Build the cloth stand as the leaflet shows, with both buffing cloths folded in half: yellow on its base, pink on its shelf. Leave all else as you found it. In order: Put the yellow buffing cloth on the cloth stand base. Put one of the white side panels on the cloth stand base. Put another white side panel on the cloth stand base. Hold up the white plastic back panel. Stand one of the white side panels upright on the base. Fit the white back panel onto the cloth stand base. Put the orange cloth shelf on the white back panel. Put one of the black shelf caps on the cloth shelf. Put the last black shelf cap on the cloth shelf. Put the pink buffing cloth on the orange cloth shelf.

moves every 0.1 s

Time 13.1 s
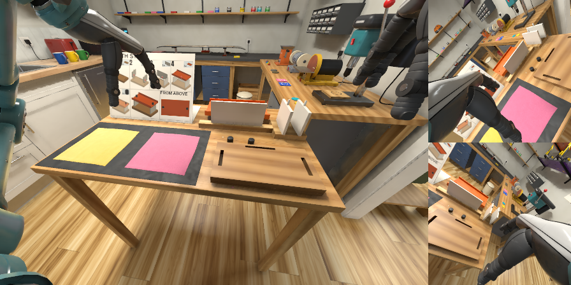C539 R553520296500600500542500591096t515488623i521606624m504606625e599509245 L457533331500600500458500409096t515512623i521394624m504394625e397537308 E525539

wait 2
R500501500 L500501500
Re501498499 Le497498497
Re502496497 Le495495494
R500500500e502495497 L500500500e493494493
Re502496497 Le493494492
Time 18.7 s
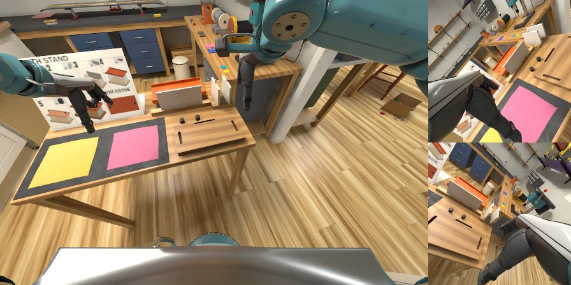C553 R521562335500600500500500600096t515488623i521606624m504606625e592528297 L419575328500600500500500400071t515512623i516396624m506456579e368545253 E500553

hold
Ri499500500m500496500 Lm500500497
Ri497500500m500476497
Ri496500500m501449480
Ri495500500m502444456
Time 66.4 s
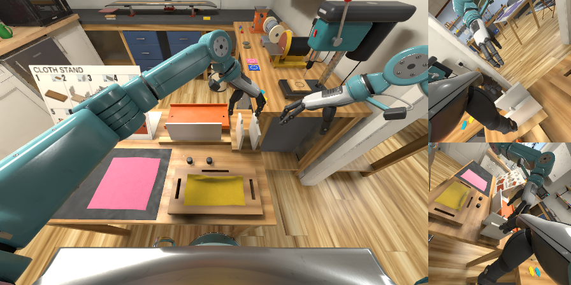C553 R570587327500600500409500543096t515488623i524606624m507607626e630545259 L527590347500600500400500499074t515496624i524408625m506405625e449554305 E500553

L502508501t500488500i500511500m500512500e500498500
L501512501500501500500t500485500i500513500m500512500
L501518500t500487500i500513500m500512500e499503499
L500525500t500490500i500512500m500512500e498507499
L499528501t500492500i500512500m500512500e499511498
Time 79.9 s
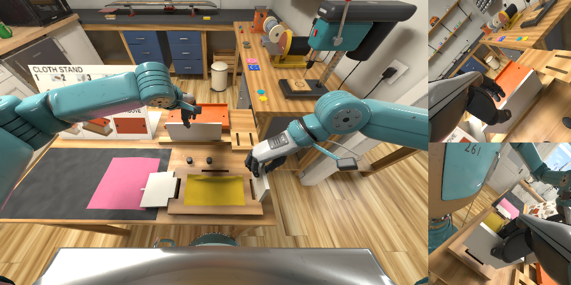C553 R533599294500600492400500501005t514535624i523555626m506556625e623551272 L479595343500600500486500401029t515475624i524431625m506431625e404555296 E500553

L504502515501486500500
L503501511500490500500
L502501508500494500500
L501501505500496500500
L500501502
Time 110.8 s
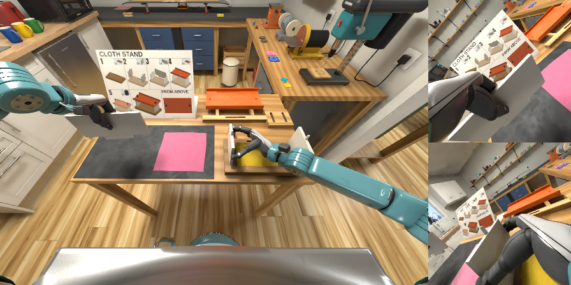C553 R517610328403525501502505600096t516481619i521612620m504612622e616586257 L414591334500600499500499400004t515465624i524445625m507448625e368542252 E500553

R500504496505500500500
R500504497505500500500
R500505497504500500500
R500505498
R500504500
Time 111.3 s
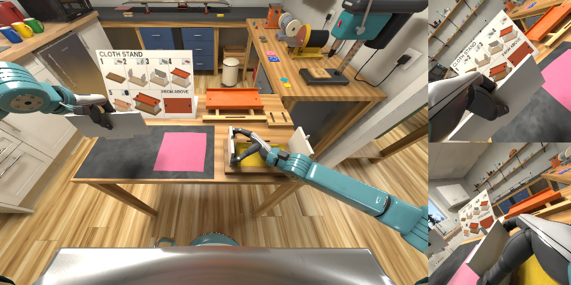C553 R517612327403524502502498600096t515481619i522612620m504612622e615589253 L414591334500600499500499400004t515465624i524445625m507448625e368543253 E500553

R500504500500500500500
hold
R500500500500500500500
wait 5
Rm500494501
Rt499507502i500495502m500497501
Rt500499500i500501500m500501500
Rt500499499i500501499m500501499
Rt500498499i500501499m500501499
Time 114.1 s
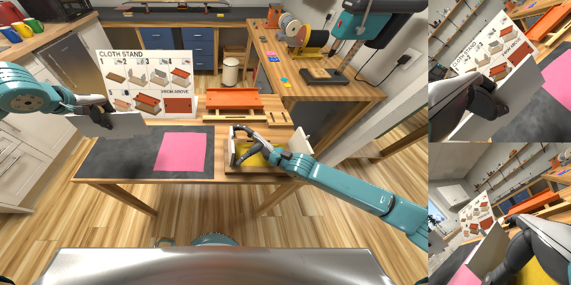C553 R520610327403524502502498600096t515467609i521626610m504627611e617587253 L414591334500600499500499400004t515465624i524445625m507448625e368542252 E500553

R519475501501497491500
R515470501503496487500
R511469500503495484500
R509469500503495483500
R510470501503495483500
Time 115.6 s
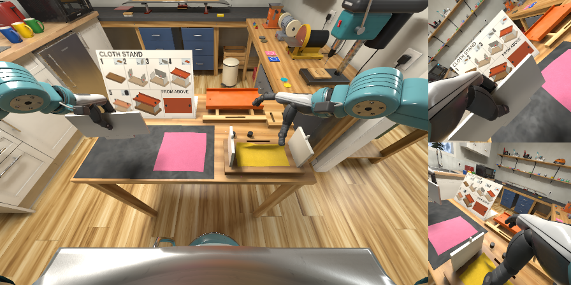C553 R540583326457590493471493595096t515467609i521626610m504627610e628540264 L414591334500600499500499400004t515465624i524446625m507448625e368542253 E500553

R510496499504495483500
R509497499504495483500
R509498499503496483500
R509498499503496484500
R507498499503496486500
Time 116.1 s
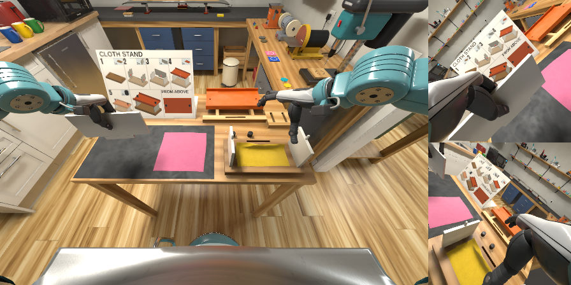C553 R546582326485599497462497592096t515467609i521626610m504627610e626536268 L414591334500600499500499400004t515465624i524446625m507448625e368542252 E500553

R505498499502497489500
R503499499501498493500
R502500500501498496500
hold
R501500500500500499500
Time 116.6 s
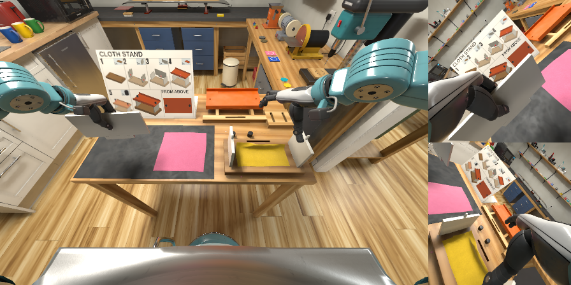C553 R549582325500600499457500590096t515467609i521626610m504627610e624534269 L414591334500600499500499400004t515465624i524446625m507448625e368542252 E500553

hold
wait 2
Rt500501501i500499502m500500501
Rt501505505i501494506m501496504
Rt501512510i502488510m502489509
Rt498518512i502483512m502483512
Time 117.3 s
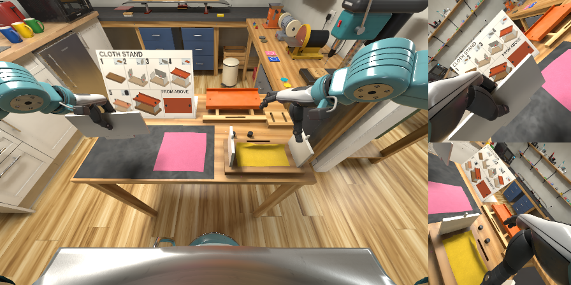C553 R549582325500600499458501591096t515471614i522622615m505624614e624534270 L414591334500600499500499400004t515465624i524446625m507448625e368542252 E500553

Rt501516509i502488508m502487509
Rt502511505i501489505m501488506
Rt501505502
Rm500496502
hold
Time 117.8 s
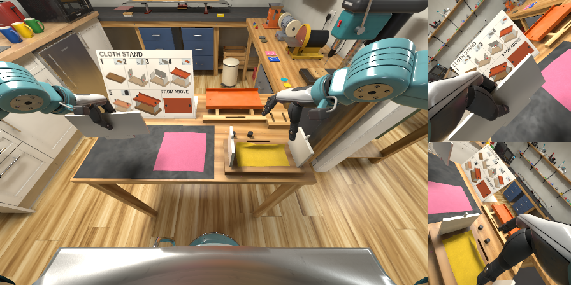C553 R549582325500600499458501591096t516488623i524602626m506607625e624534270 L414591334500600499500499400004t515465624i524446625m507448625e368542252 E500553

B502497500
B508489500
B516479500
B524469499
B530462499
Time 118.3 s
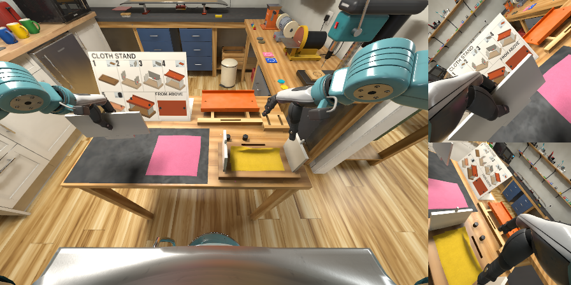C553 R549582326500600499458501591096t515488623i524601626m506607625e625534270 L414591334500600500499500400004t515465624i524446625m507448625e368543253 E500553

B534456499
Lt501489497 B537453499
B537452499
B536454499
B533458499
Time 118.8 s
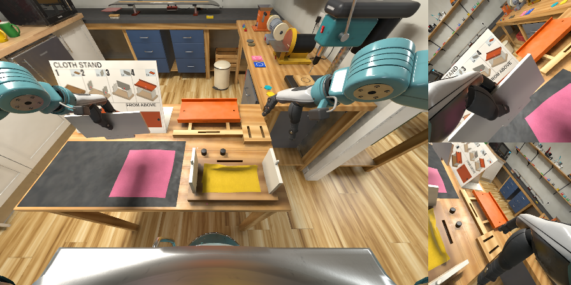C553 R549582325500600499458501591096t515488623i524601626m506607625e624534269 L414591334500600499499499400003t516465624i524445625m507448625e367542252 E500553

B528465500
B521473500
B514482500
B506492500
hold
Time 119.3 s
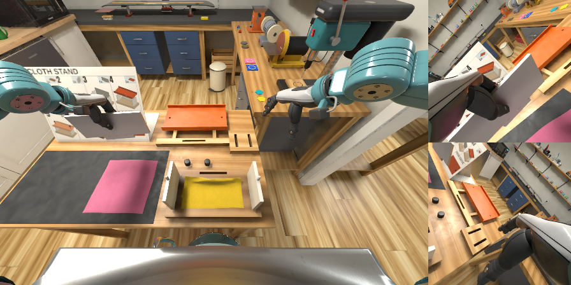C553 R549582325500600499458501591096t515488623i524601626m506607625e624534269 L414591334499600499500499400003t516465624i524445625m507448625e367542252 E500553

hold
Rt500509502i500498500m500495500 L511500498 B500499500
Rt500514502i500493500m500490500 L526501497500501501500
Rt500515501i500492499m500488500 L540502497500502501500
Rt500511500m500488500 L547502495500502501500
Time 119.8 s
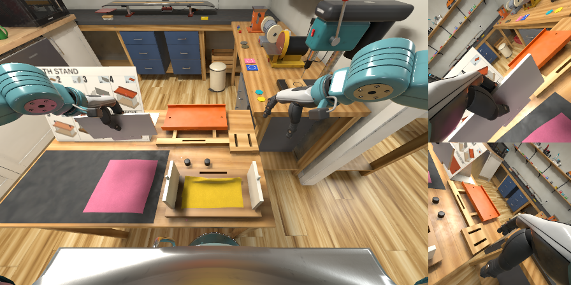C553 R549582325500600499458501591080t515500625i523594627m506598625e624534270 L423592333499600499498499400003t516465624i524445625m507448625e369543258 E500553

Rt500508499i500493499m500488500 L549503494500502501500
Rt500510500i500489500m500488500 L551503493500503501500e519500536
Rt500512500i500488500m500488500 L552503493500503501500e523500538
Rt500511500i500489500m500488500 L551502493501502501500e528501539
Rt500510500i500488500m500488500 L551502494501502500500e534502539
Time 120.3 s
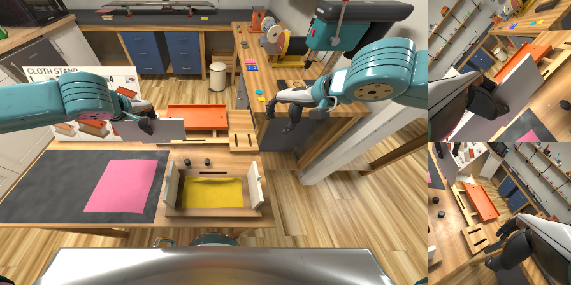C553 R549582325500600499458501591052t515514625i523581625m506581625e624534270 L448593330497600500494500400003t516465624i524445625m507448625e382544278 E500553

Rt500509500i500488500m500488500 L551502495500503500500e536501537
Rt500508500i500495500m500495500 L551502495500503501500e541502536
Rt500503500i500495500m500495500 L552502494500503501500e544502533
Ri500499500m500499500 L551503492500502501500e548503530
Rt500504499i500496499m500496499 L550504489501502501500e547503525
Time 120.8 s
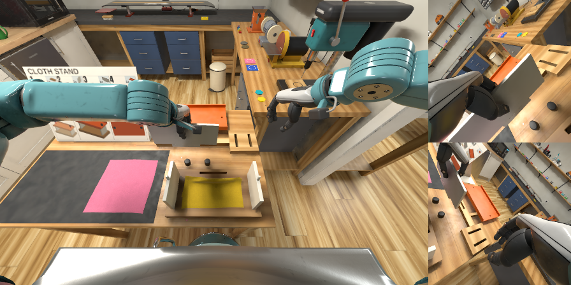C553 R549582325500600499458501591029t515524625i523569626m506568625e624534270 L479595326495600501489500401003t516465624i524445625m507448625e404545297 E500553

Rt500502500i500499500m500499500 L547504482501502500500e546504520
Rt500505499i500497499m500497499 L542504473e544504515
Rt499500500i501500500m500501500 L533507465500501500500
Rt500499500 L525509463
Ri500501501 L515513473t499490497
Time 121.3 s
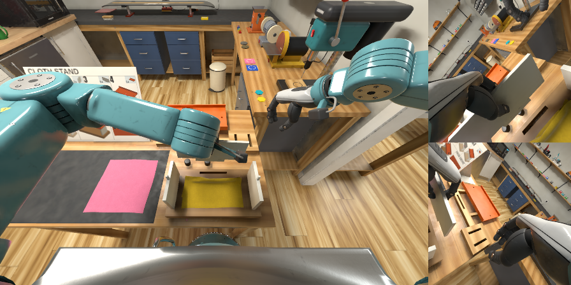C553 R549582326500600499458501591024t515527624i524566625m506567625e624534270 L499598311495600502487501401003t516465624i524445625m507448625e427549305 E500553

Rt500499500 L507515486
L502511494
L500504498
hold
hold
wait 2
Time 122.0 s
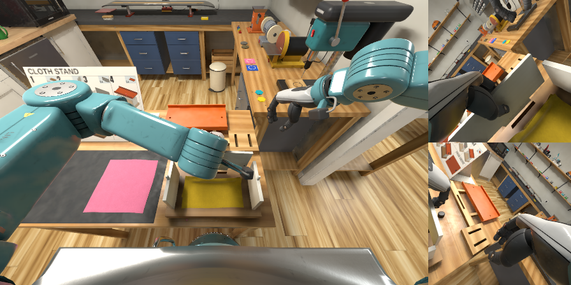C553 R549582326500600499458501591026t515526624i524567626m506568625e624534270 L501603307495600502487501401003t516465624i524445625m507448625e430552305 E500553

hold
L499500501
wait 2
L500499500
hold
L500502499
L500506498
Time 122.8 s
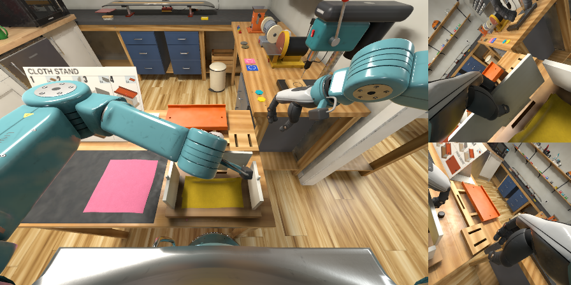C553 R549582326500600499458501591026t515526624i524567626m506568625e624534270 L500604307495600502487501401003t516465624i524445625m507448625e430552305 E500553

L500508498
L501508499
L501505499
hold
L500500500
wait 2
L500500500
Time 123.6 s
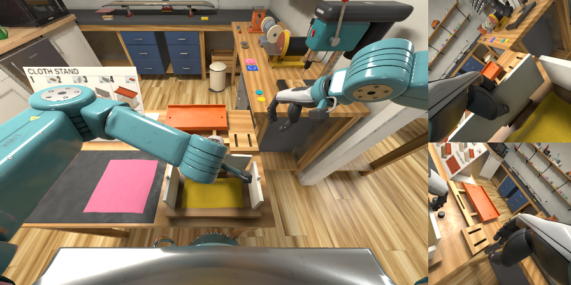C553 R549582326500600499458501591026t515526624i524567626m506568625e624534270 L501606307495600502487501401003t516465624i524445625m507448625e430554304 E500553

L500501499
L500502499
L500503499
L500504500
L500504500e501499501
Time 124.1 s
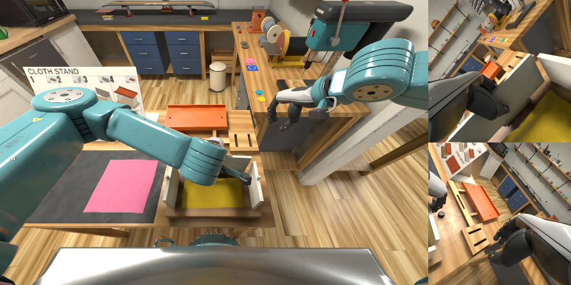C553 R549582326500600499458501591026t515526624i524567626m506568625e624534270 L501608307495600502487501401003t516465624i524445625m507448625e430555304 E500553

L500504500
L500504500
L500505500
L500505500
L499505500499500499500
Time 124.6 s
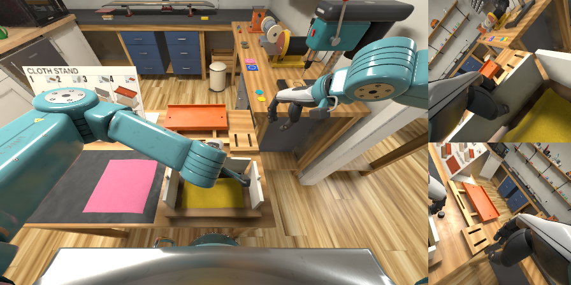C553 R549582325500600499458501591026t515526624i524567626m506568625e624534270 L501610306495600501487501401003t516465624i524445625m507448625e430555304 E500553

L498504500500500497500
L496504500500500495500
L496504500500500495500
L497504500500500496500
L499505500
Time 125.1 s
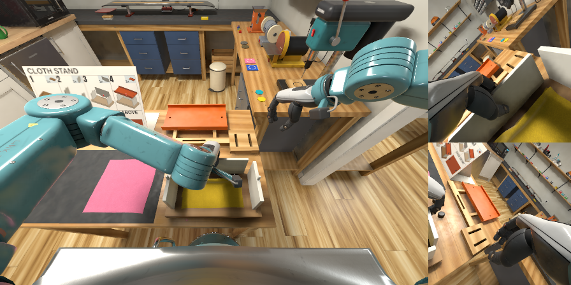C553 R549582325500600499458501591026t515526624i524567626m506568625e624534270 L499613306502600501487502401003t516465624i524445625m507448625e425558303 E500553

L499504500
L500502500
hold
hold
L500500500
hold
hold
hold
L500500500
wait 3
Lt499492497i499503499m499504497
Lt500497499i500501500m500502499
Lt500501500i500499500m500499500
Lt500501500i500499500
Lt500502500i500498500m500498500
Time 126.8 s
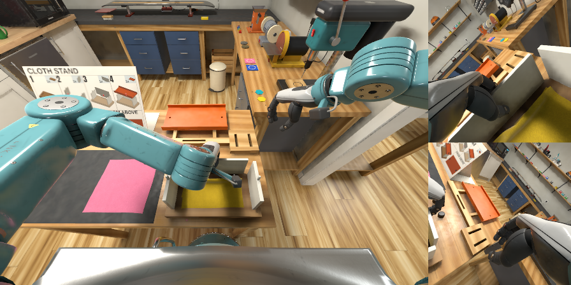C553 R549582325500600499458501591026t515526624i524567626m506568625e624534270 L499613307502600501487501401007t516467625i524444625m507446625e425558303 E500553

Lt500502500i500497500m500498500
Lt500505500i500494500m500494500
Lt500508500i500490500m500487500
Lt499506500
Lt499503500
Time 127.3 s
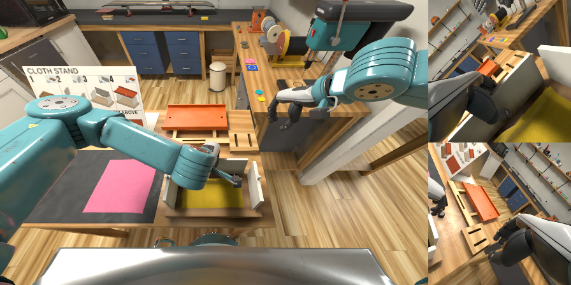C553 R549582325500600499458501591026t515526624i524567626m506568625e624534270 L499613307502600501487501401025t515474625i524434625m507434625e425558303 E500553

hold
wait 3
L500499500
L500492500
L500481500
L499467501
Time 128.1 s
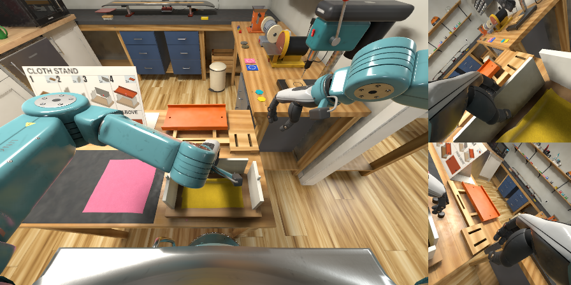C553 R549582325500600499458501591026t515526624i524567626m506568625e624534270 L499609307502600501487502401026t515474625i524433625m507432625e425556303 E500553

L498458503e499474503
L494462515
L490472528
L486485539
L484494546
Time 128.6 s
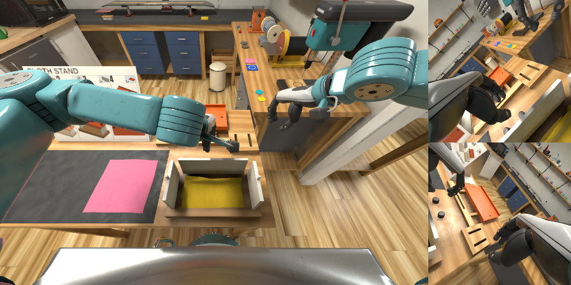C553 R549582325500600499458501591026t515526624i524567626m506568625e624534270 L496593315502600501487501401026t515474625i524433625m507432625e418546303 E500553

L483498548
R500501501 L482500548e484497494
R495506504500502500500 L483501549e490497496
R488512509500505500500 L484502550e493499497
R481519515500509500500 L483504550501499500500
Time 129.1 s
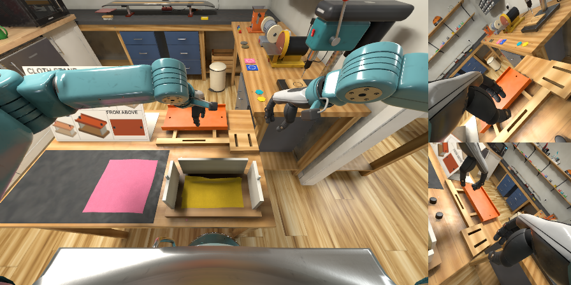C553 R547583327500600499460501591026t515526624i524567626m506568625e622534273 L487592341502600501487501401026t515474625i524433625m507432625e410545300 E500553

R476525519500511500500 L482507547500498500500
R473529521501512500500 L483511545500497500500
R472530521501513500500 L484515545501497501500
R471530521501514500500 L485520544501496501500
R471529521501513500500 L486525541500494501500e519509506
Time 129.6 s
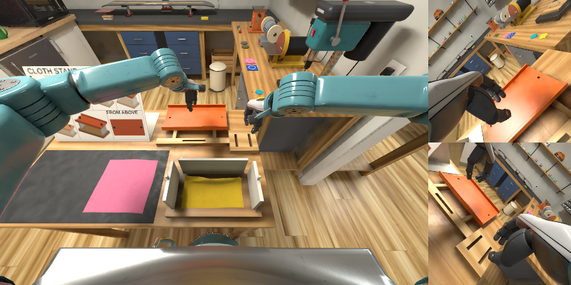C553 R532599338500600499483501599026t515526624i524567626m506568625e606541291 L477599369501600500492500400026t515474625i524433625m507432625e415549301 E500553

R474526519501512500500 L488525537500494501500e521508506
R479521517501510500500 L490522531501495501500
R485515512501507500500e478507511 L493517521501496500500
R491509506501504500500 L496512513
R496504502 L498506506500499500500
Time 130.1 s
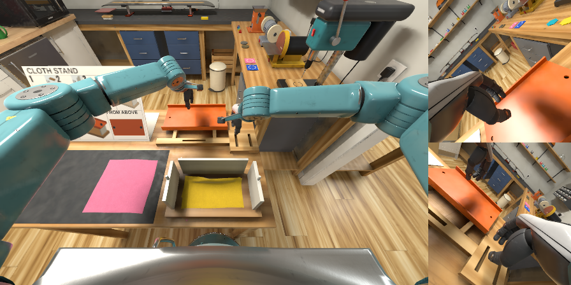C553 R522609346500600500499500600026t515526624i524567626m506568625e591546299 L472609383500600500500500400026t515474625i524433625m507432625e424553303 E500553

hold
R500500500500500501500
hold
hold
hold
L501500500
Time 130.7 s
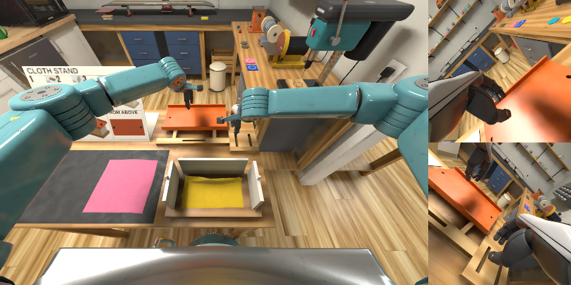C553 R522610346499600500499500600026t515526624i524567626m506568625e591547299 L472609384500600500501500400026t515474625i524433625m507432625e424553304 E500553

L502500500
hold
hold
hold
B502503500
B510512500
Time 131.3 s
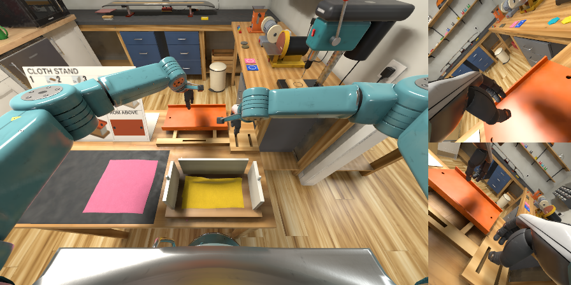C553 R522609346499600500499500600026t515526624i524567626m506568625e591547299 L472609384500600500501500400026t515474625i524433625m507432625e425553304 E500553

B519524500
B527533501
R497501502 B529536501
B525531501
B517521500
